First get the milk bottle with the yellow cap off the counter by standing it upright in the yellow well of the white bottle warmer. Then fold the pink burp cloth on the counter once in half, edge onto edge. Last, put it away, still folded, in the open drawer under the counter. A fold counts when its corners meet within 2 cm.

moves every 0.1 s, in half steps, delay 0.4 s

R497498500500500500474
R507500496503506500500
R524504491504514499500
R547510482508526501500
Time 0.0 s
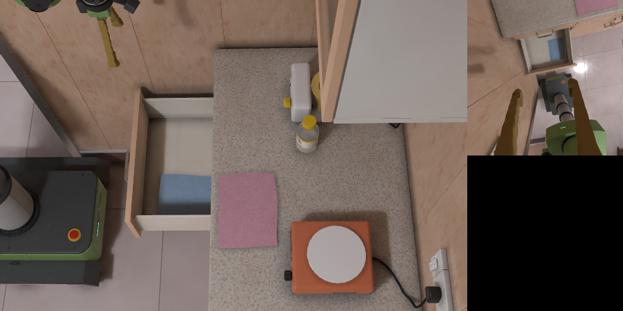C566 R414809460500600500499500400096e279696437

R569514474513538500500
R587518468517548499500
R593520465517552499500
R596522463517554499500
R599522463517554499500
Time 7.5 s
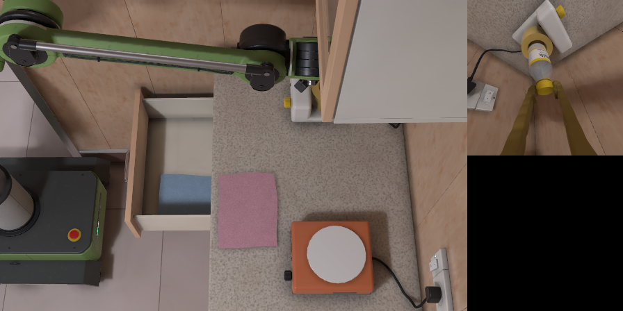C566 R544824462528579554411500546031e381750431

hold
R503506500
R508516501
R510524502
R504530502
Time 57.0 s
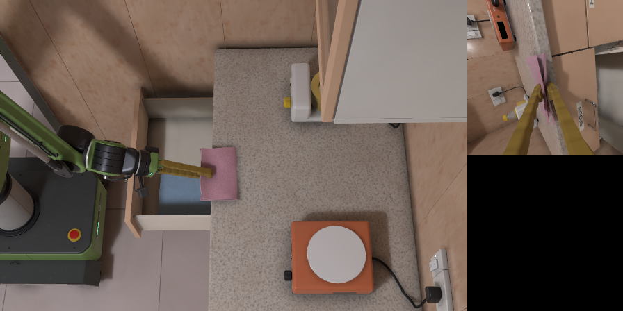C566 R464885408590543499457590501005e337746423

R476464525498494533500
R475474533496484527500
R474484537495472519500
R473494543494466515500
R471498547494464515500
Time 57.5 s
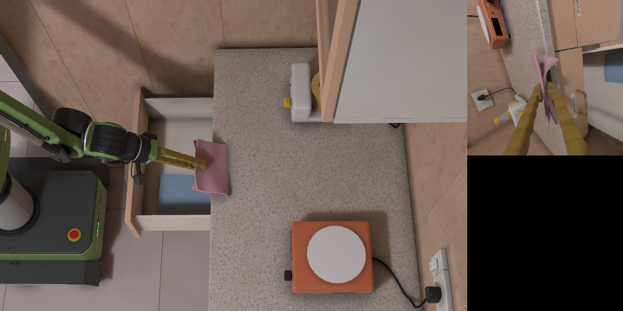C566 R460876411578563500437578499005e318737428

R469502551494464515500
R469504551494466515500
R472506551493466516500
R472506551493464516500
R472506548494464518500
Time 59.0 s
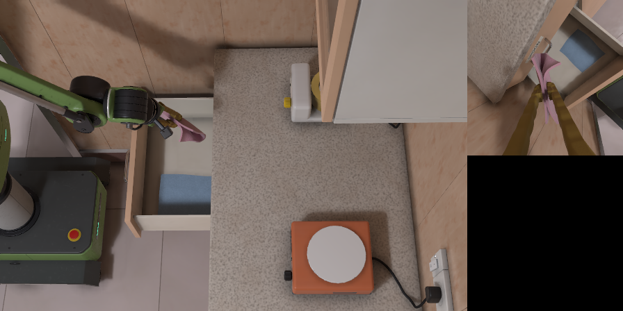C566 R440883449525592531444540427005e314735434

R500578557493462504500
R500576554493464504500
R501572551493466504500
R500560544494470502500
R499548534497476503500
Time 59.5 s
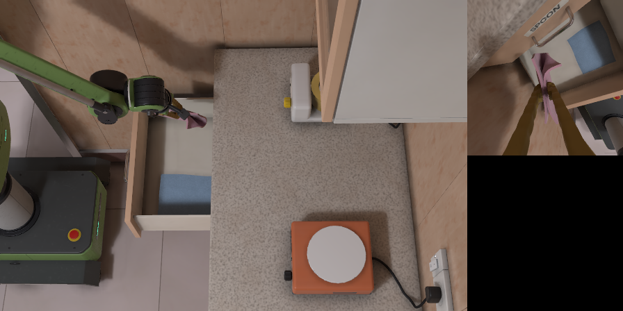C566 R439903465512595530471532410005e332742439

R497534525497482503500
R498522517498488501500
R499508508
R500502503499498498500
hold
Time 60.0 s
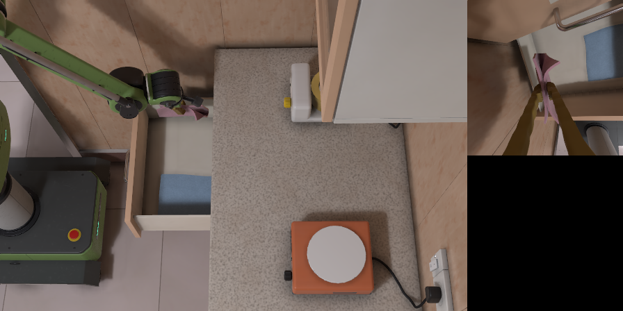C566 R439920477502596527495527404005e350753446

hold
R499496498
hold
hold
hold
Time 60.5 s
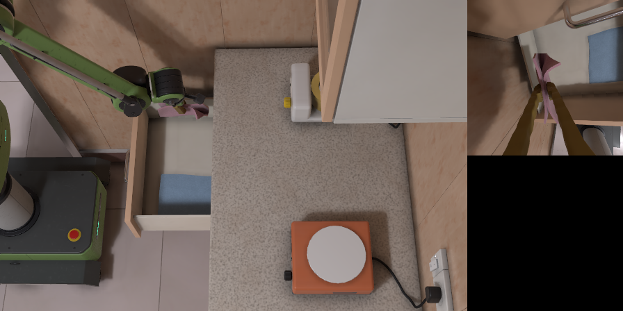C566 R439922478501597526499526403005e353756448

R498498501500498500500
R498502501
R498514501e527538501
R499532498e524556501
R499546498e527568501
R499550498e531570503
R498548501e531568503
R498540501e525564503
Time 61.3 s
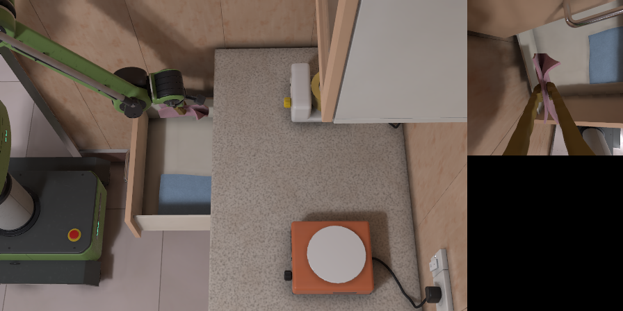C566 R439925478500597526499526403005e353757448

R498526501e516556500
R500510500e518538500
hold
hold
hold
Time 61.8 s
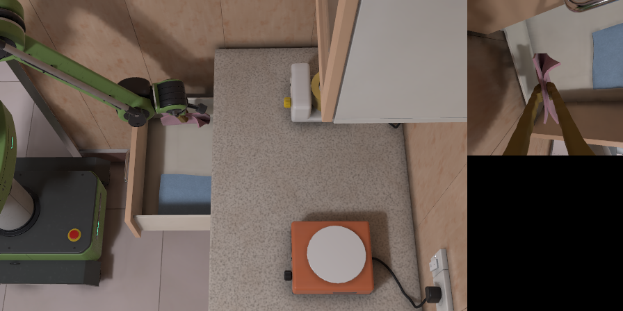C566 R439937478500597526499526403005e354770448

R497500500
R497502500
R498516504503500500500
R499534508507500499500
R499554511513500500500
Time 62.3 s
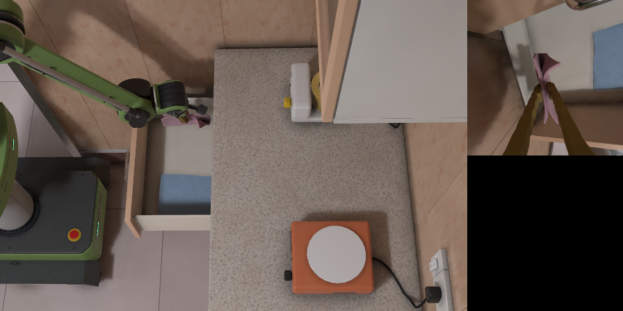C566 R439938478500596526499526404005e353772448

R499566511516498500500
R499568498518498500500
R499560483520500499500
R498548466521500501500
R500540459521498501500
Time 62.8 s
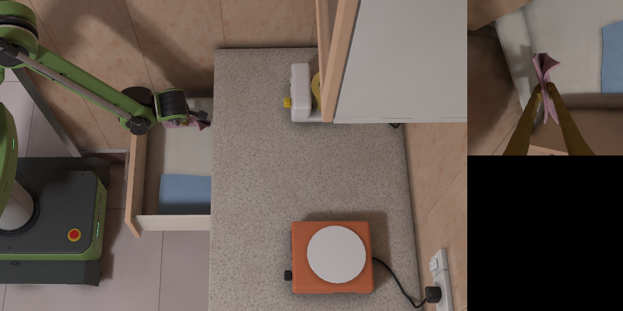C566 R439947480501595532499532405005e358777448

R500532459517498499500
R498526463513500500500
R498524466510500500500
R499524467508500501500
R498524468508500501500
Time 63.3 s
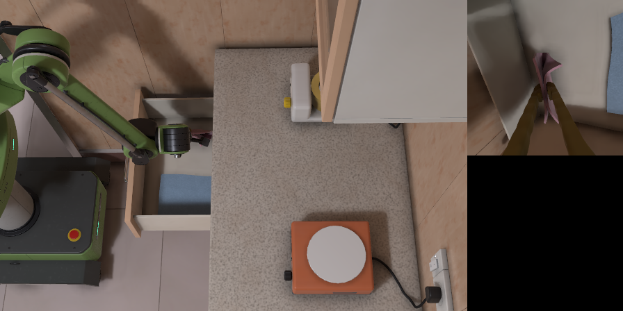C566 R439962473501587549500549413005e373791440

R498522468508500501500
R498518476507500499500
R499514483
R500506490503500500500
R499500496
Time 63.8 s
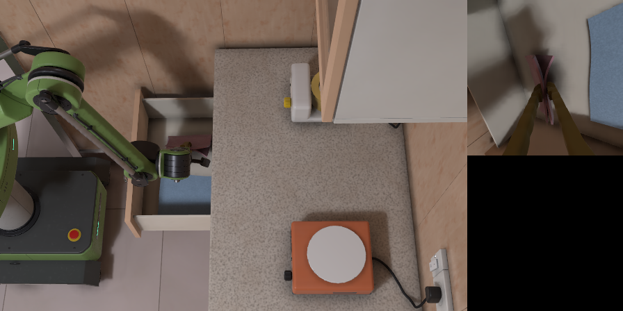C566 R439969464501582557499557418005e380799431

hold
hold
hold
hold
R500498500
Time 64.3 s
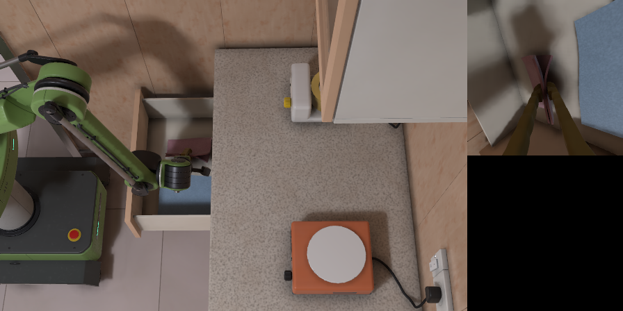C566 R439971461501581559499559419005e382803426

R501498502
hold
hold
hold
R499498498500500500517
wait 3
R498498501
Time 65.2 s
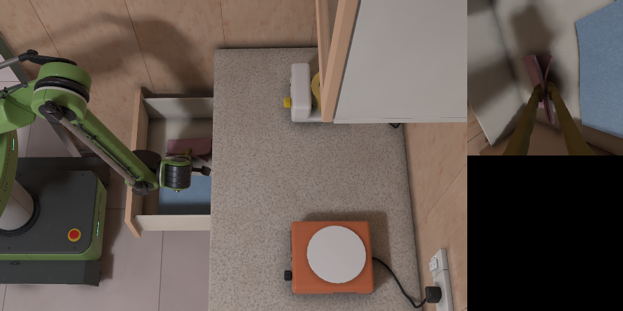C566 R439971461501581559499559419005e382803427

hold
R499494496
R500480484
R498466476500500500540
R498456476497500500540
R499444486492500499540
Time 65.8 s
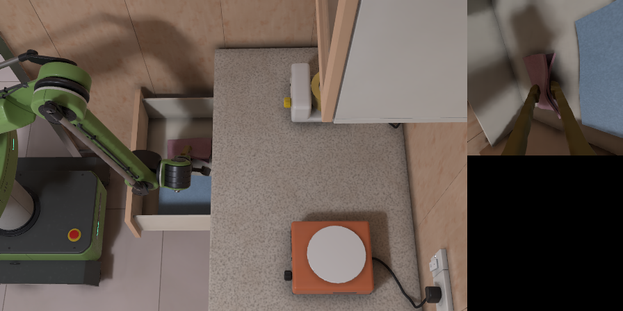C566 R439971461501581559499559419022e382803427

R498426501482500500540
R499410514472500500540
R499402524467500501540
R500398526466500499537
R500400526467500498500
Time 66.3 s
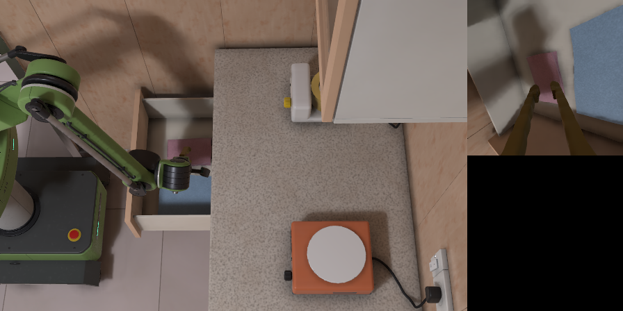C566 R439962456501582557499557418027e376795425

R499404524470502498500
R499418521474502500500
R498434517479500499500
R499452511486500499500
R501468507492500499500
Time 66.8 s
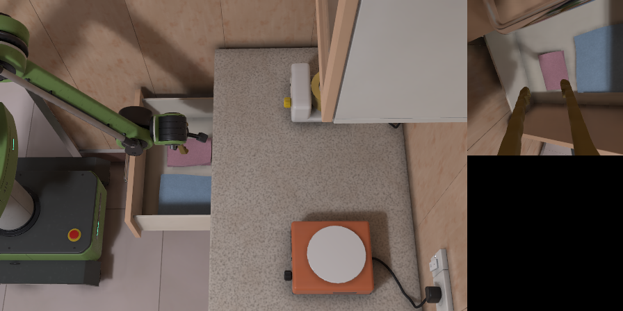C566 R439937461500595531500531405070e353772438

R500486503
R498496501499500498500
hold
hold
hold
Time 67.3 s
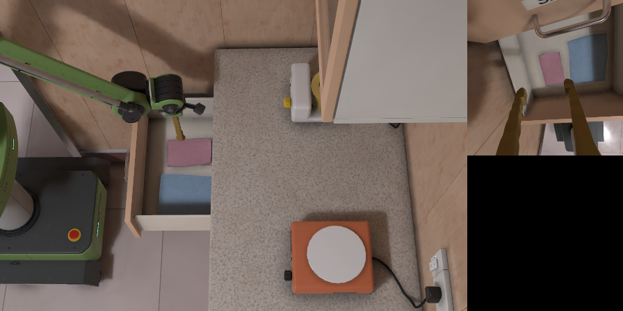C566 R439921465500599515499515401080e339763444

hold
hold
hold
hold
hold
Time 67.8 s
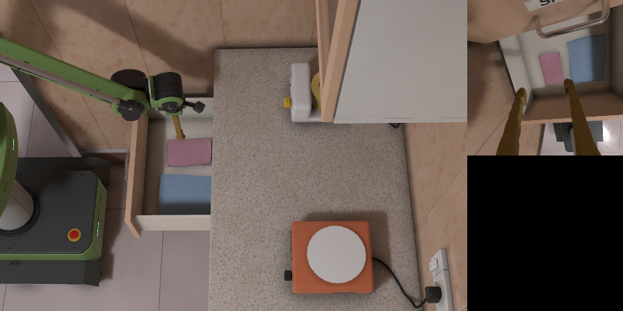C566 R439921465500599514499514401080e339763444

hold
hold
hold
hold
hold
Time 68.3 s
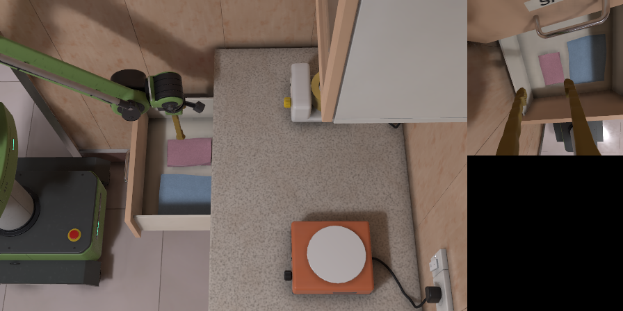C566 R439921465500599514499514401080e339763444

done
